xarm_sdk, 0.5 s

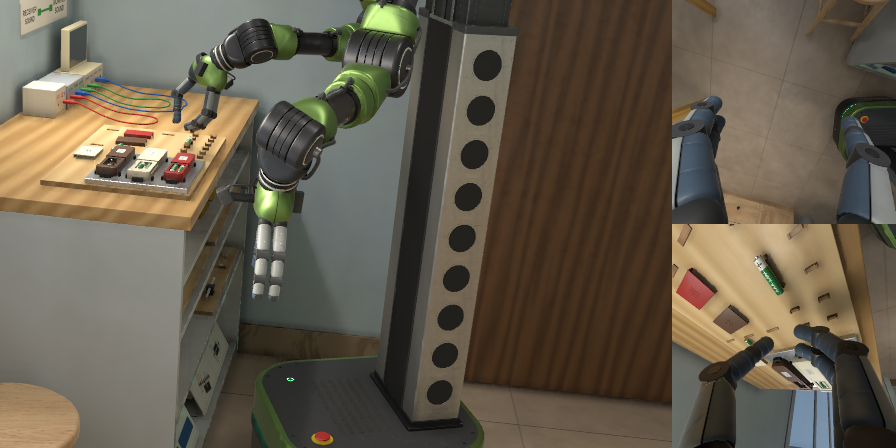R 428 -185 882, 42 7 -90, -63 74 -24, 22, tips 0 -20 146, 12 19 147, -12 19 147. L 440 592 846, 10 7 -99, -16 -98 -9, 126, tips 0 75 145, 12 -74 147, -12 -74 147. Base. Camera 800 1916 1413, -31 -89 -33, -95 30 10
right.set_servo_cartesian([427.5, -184.8, 882.0, -165.3, 20.8, -134.0])
right.set_gripper_position(149)
right.move_thumb(0.0, -20.1, 145.6)
right.move_index(11.5, 19.1, 147.1)
right.move_middle(-11.5, 19.1, 146.7)
left.set_servo_cartesian([439.7, 591.6, 846.2, -175.1, -5.0, -9.6])
left.set_gripper_position(850)
left.move_thumb(0.0, 75.2, 145.4)
left.move_index(11.5, -74.1, 146.5)
left.move_middle(-11.5, -74.1, 146.5)
base.move(0.0, 0.0, 0.0)

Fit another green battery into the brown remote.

right.set_servo_cartesian([409.2, -234.9, 866.0, -177.3, 1.1, -111.0])
right.move_thumb(0.0, -20.6, 145.9)
right.move_index(11.5, 19.2, 147.1)
right.move_middle(-11.5, 19.2, 146.6)
left.set_servo_cartesian([440.0, 591.9, 845.9, -175.1, -5.0, -9.6])
